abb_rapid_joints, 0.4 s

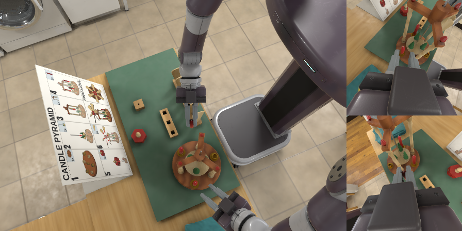R joints -9 52 39 80 -65 -49 12, 479 34 164, 29 74 -60, 92 -40 -5, 13. L joints 31 71 17 66 -116 -59 30, 524 264 157, 30 -72 -63, -92 -39 0, 28. Torso joints 901. Camera 610 259 932, -10 -33 -94, -92 39 -4
T_ROB_R: MoveAbsJ [-9.0,52.5,39.1,80.3,-65.4,-49.3,12.5], vmax, fine, tool0;
T_ROB_R: g_MoveTo 12.6;
T_ROB_L: MoveAbsJ [30.7,70.5,17.4,66.2,-115.8,-58.6,30.4], vmax, fine, tool0;
T_ROB_L: g_MoveTo 27.7;
Set_torso [901.5];

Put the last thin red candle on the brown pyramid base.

T_ROB_R: MoveAbsJ [-34.1,48.4,51.5,83.3,-9.2,-56.2,4.2], vmax, fine, tool0;
T_ROB_R: g_MoveTo 0.5;
T_ROB_L: MoveAbsJ [30.6,70.6,17.4,66.1,-115.8,-58.6,30.5], vmax, fine, tool0;
